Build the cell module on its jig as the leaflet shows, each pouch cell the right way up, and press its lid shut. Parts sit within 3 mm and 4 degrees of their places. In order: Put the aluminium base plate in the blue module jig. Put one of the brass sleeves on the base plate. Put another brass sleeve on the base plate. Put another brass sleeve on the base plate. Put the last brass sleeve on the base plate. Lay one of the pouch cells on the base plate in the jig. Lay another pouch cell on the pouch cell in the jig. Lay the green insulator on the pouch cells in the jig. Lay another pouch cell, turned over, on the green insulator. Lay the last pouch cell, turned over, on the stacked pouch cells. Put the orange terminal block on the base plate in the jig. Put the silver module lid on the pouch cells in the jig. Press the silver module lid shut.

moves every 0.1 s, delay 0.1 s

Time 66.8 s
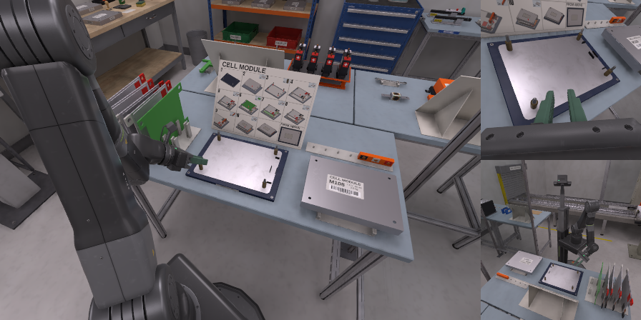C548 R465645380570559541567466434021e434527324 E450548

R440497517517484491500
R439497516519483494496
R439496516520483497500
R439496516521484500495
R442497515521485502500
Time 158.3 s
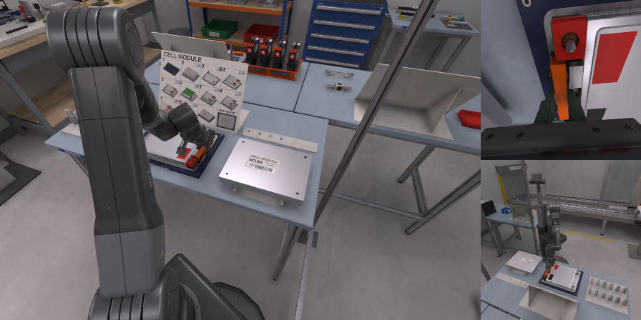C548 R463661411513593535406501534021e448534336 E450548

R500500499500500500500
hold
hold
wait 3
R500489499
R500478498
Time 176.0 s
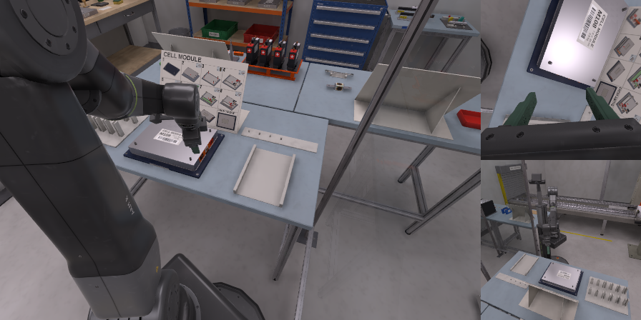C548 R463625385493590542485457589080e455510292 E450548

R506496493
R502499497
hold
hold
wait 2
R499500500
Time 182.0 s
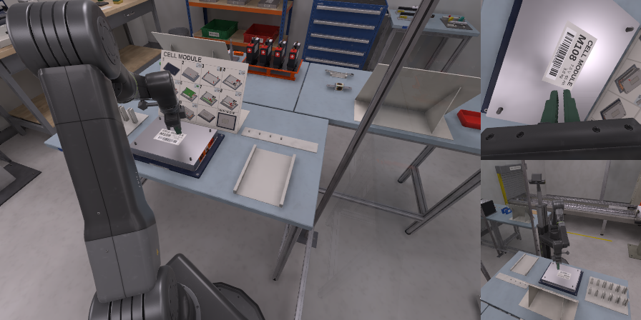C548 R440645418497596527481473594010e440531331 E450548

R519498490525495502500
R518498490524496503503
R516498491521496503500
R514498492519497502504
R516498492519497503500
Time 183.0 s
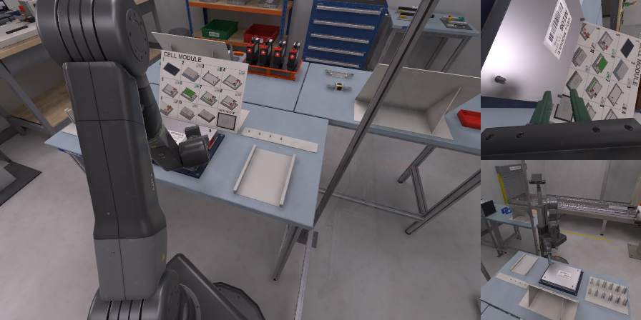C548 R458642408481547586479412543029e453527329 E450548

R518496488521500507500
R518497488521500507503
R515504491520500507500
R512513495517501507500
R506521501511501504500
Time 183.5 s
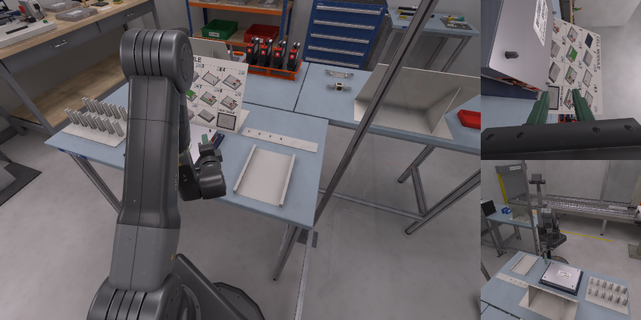C548 R467643402478510597491401509036e464544346 E450548

R501525506
R499523507502500500500
R498517505
R499509502
hold
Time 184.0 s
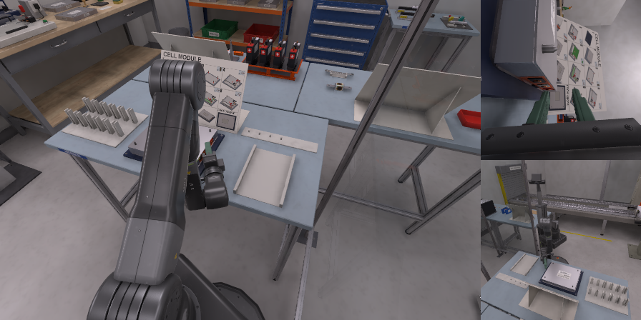C548 R468654405478503598494400501036e467562359 E450548

R500500499
hold
R499500499
R497500500
R496499500
R495499500
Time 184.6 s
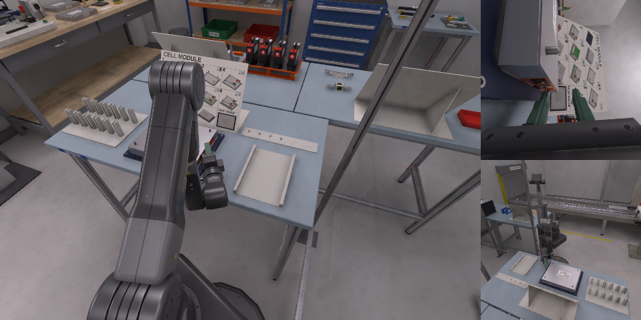C548 R467654405478503598494400501036e466563360 E450548

R495499500
R495499501
R495499501
hold
hold
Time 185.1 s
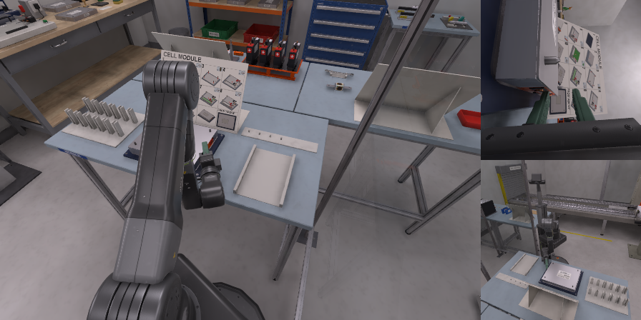C548 R465654406478503598494400501036e463562360 E450548

hold
R499498499
R499497499
R499496499
R499495499500500500496
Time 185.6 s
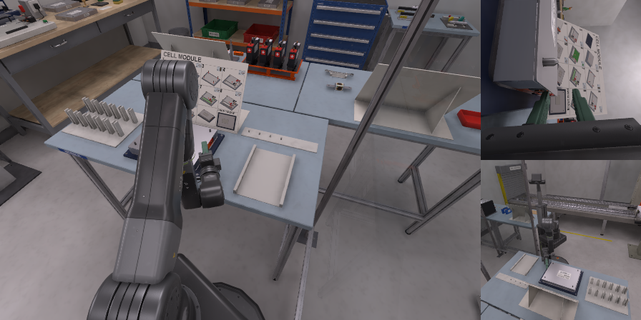C548 R465653406478503598494400502036e462562359 E450548

R499495499
R499496499500500500489
R499495499
R499495499501500501482
R500497499
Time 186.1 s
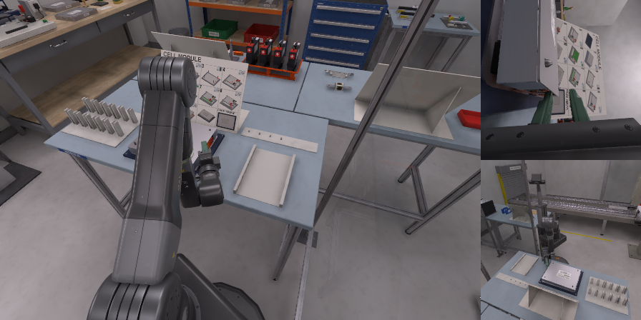C548 R464652406479504598493400502020e462560358 E450548

hold
R500498499
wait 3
R496499502
R493499506
R491498508
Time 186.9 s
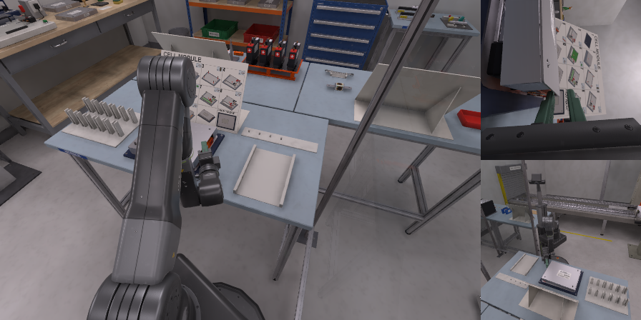C548 R464651406479503598494400502020e461559358 E450548

R490498509
R490499509
R491499508
hold
hold
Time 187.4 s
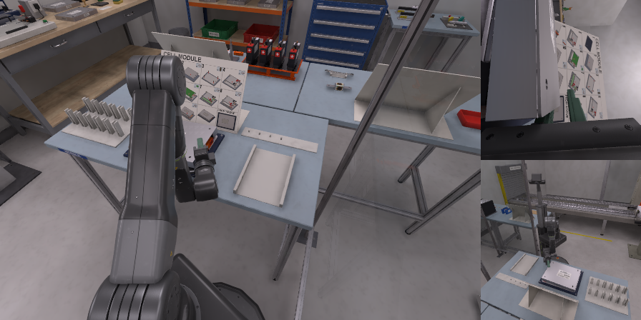C548 R459651411479503598494400502020e456559358 E450548

hold
R500498499501500500480
hold
hold
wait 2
R500499499500500500500
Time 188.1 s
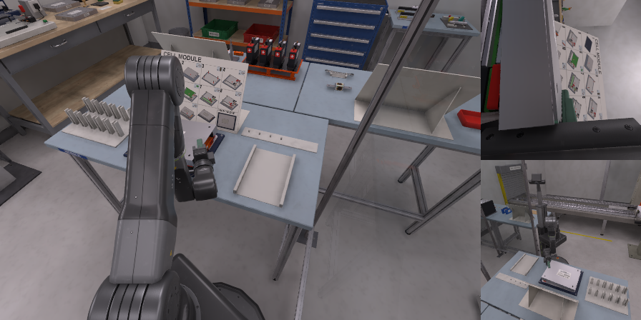C548 R459652411479503598494400502002e456559358 E450548

hold
hold
hold
R500493499
R500488499
R500486499
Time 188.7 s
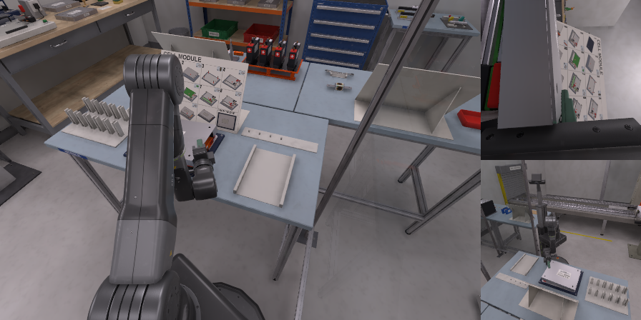C548 R459651411479505598492400503002e456558357 E450548

R500485499502500503500
R500482499502500503500
R500479499
R500480499503500503500
R500484498
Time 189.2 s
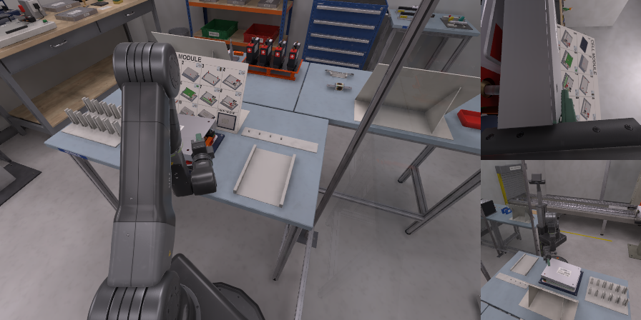C548 R459643411478504598493400503002e456550352 E450548

R500490499502500503500
R500495499
hold
hold
hold
hold
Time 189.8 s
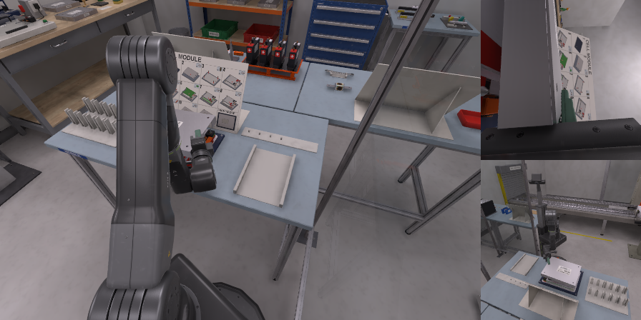C548 R459639411478503598494400501002e456547349 E450548

R500497499
R501496498
hold
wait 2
R499507499501500502500
R499515499500501502500
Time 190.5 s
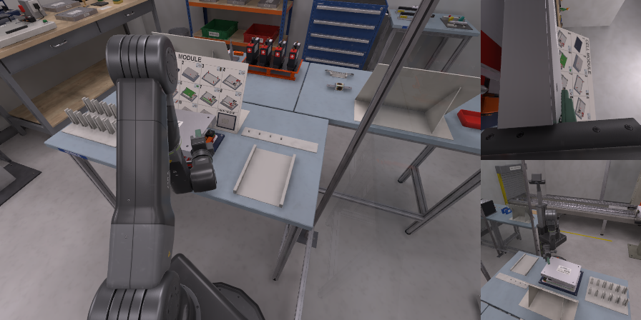C548 R459639411478503598494400501002e456547349 E450548

R499517499
R499514498
R500511498
R500509498
R500508499
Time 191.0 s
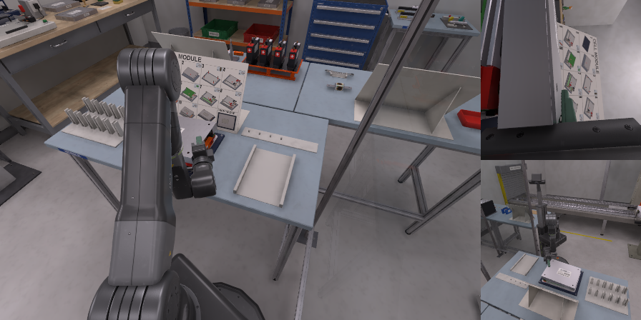C548 R459648411479504598494400503002e455554355 E450548

R500508499500500500518
R500505499
hold
hold
R501499498
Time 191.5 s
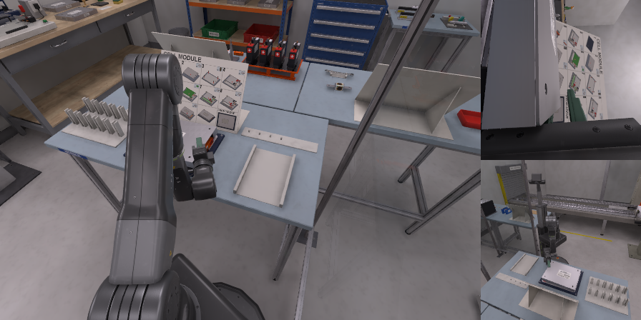C548 R459651411479504598493400503020e455558357 E450548

R505499497
R510499495
R513498494
R512498494500500500508
R511499495
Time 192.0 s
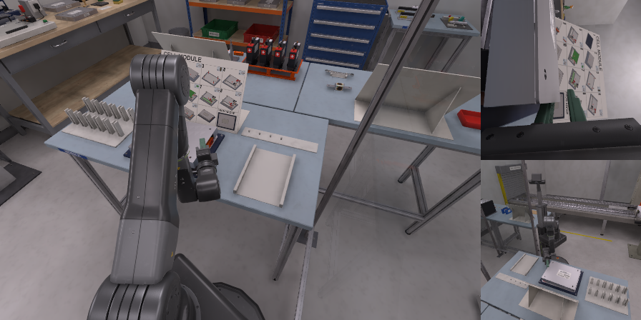C548 R463651410479504598494400503020e459558357 E450548

R510499495500500500510
R509499495
R509498495
R510498495
R509499496
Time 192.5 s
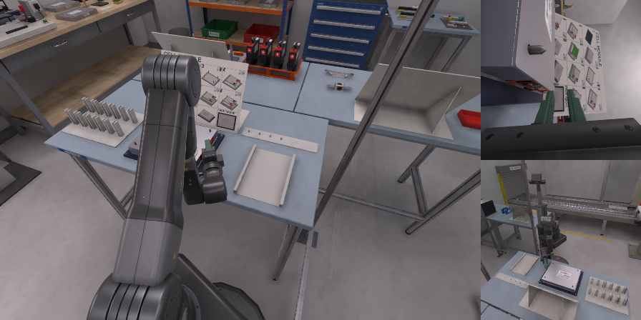C548 R468651408479504598494400503020e465558357 E450548

hold
R501500498
hold
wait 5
R499500500
hold
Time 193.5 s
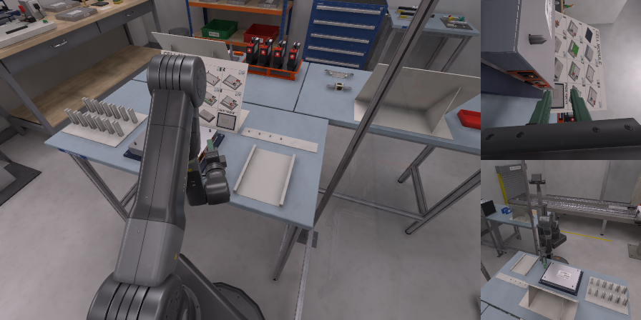C548 R470651407479504598494400503030e467558357 E450548

hold
hold
R501489498
R502479498500500500497
R499470499497500499500
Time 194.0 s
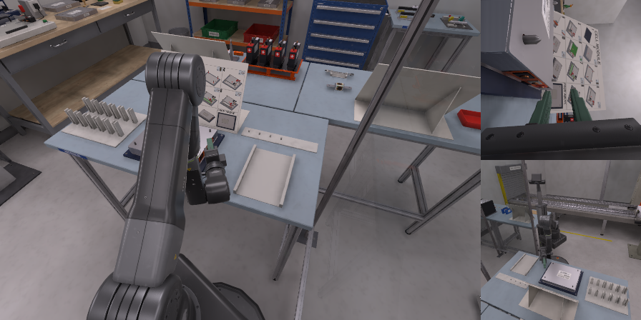C548 R470648407479504598494400503030e467557356 E450548

R495469502493500498500
R486479506486500496497
R479492509480499495492
R475499509478500495500
R475501509478501495495
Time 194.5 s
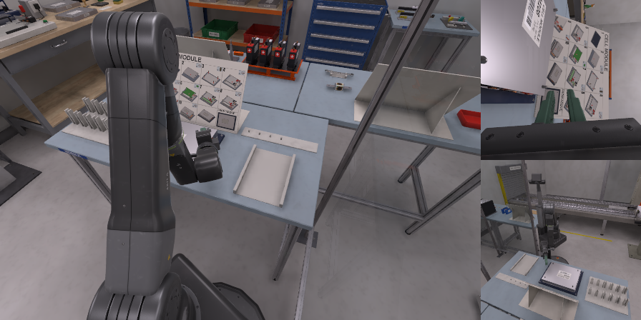C548 R464639410479528594487404526019e460536339 E450548

R474502508478501495500
R475501508478501495496
R476501507479502496500
R477501506479503497500
R479501505480503498500
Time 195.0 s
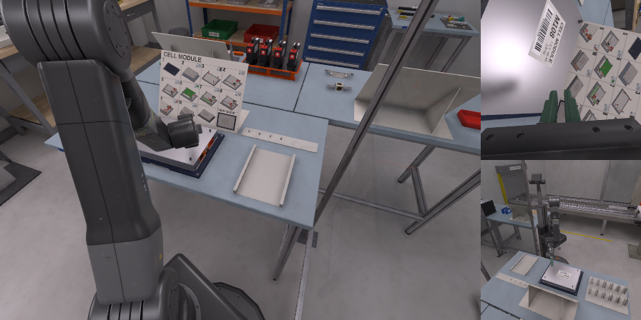C548 R450640415486563576482423561010e449524324 E450548

R481500505482503498490
R480500505481503498500
R476503505479503499500
R474513506482503499500
R475523508488502499500
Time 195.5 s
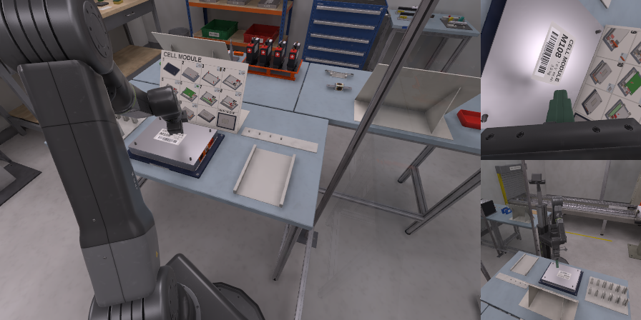C548 R438641419492587549484450585000e443525323 E450548

R480527508494501499500
R486525506
R492519503
R496513500
R499510499
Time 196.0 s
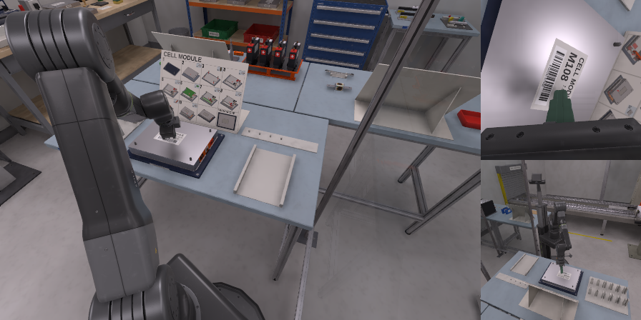C548 R430654423494591542485458589000e436534333 E450548

R500510499
R501510499
R501512499
R501516499
R501518499
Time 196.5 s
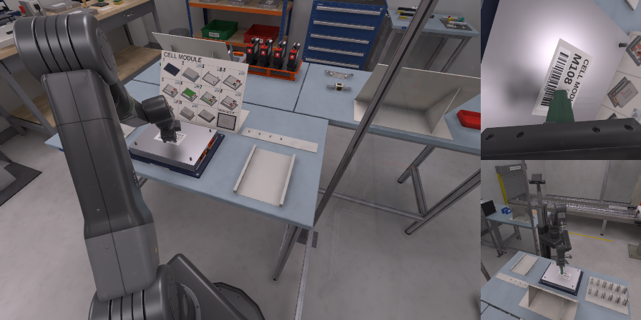C548 R430657424493590543485456589000e435536337 E450548

hold
hold
R501508499
R501498499
R502486497
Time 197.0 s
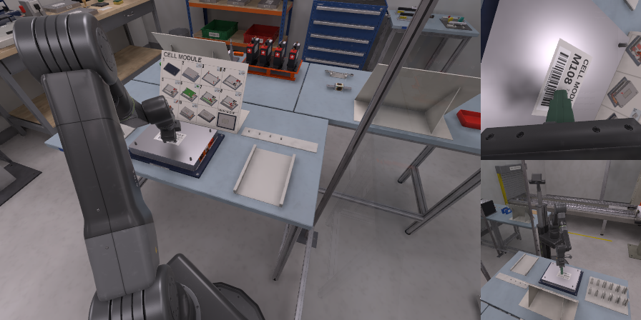C548 R430657423493590543485456589000e435536336 E450548

R505474494499500500515
R515469482
R525472470500500500532
R531474463
R533475460500500500517
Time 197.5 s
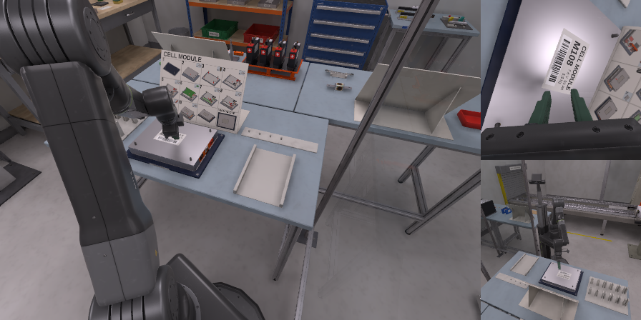C548 R438644414493591542485458589032e440527326 E450548

R534475459
R535474459500500500516
R535475459
R533476460500500500511
R528479465
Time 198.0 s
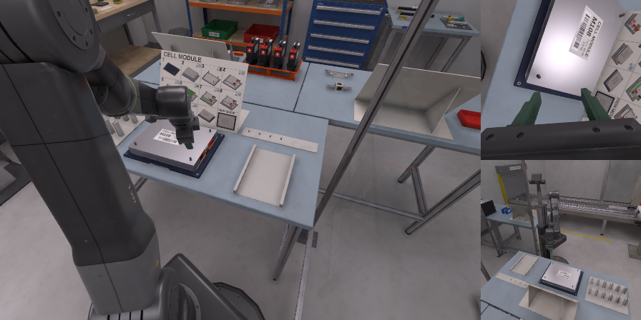C548 R456631393492590542485457589074e451514304 E450548

R523483472499500499504
R517487480
R511491486
R506495493
hold
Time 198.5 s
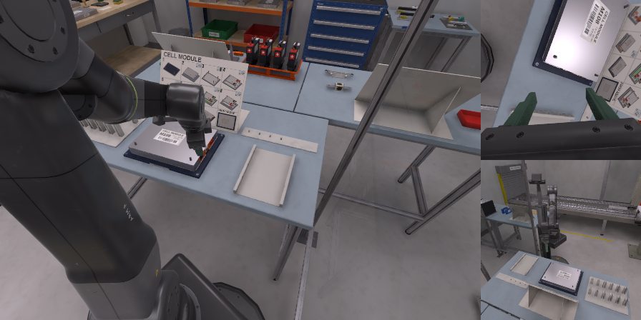C548 R466624381493590542485457589080e455510289 E450548

hold
R499500499
hold
hold
hold
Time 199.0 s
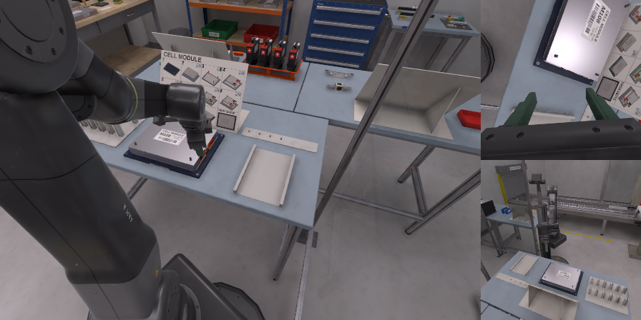C548 R467624381493591542485458589080e455509288 E450548

hold
hold
hold
hold
hold
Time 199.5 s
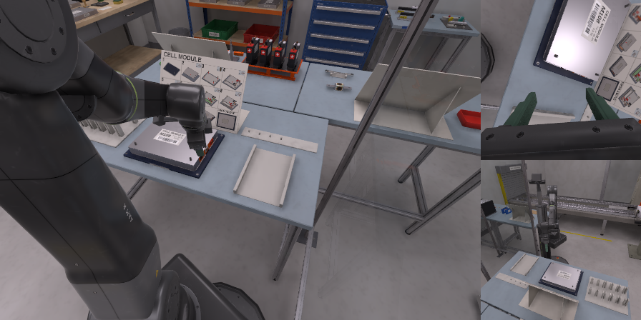C548 R467624381493591542485458589080e455509288 E450548

done
